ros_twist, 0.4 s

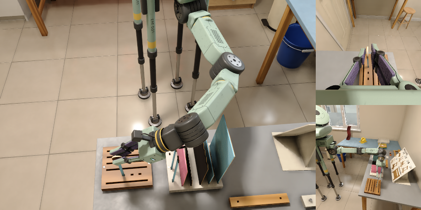R 758 -468 182, -25 -78 -57, -96 28 5, 15. Base. Camera 1125 -472 924, -55 19 -81, 35 94 -1

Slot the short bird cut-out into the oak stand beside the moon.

twist: {linear: {x: 0.015, y: 0.054, z: 0.035}, angular: {x: 0.00, y: 0.00, z: 0.22}}
gripper: {position: 0.015}
cmd_vel: {linear: {x: 0.000, y: 0.000}, angular: {z: 0.000}}
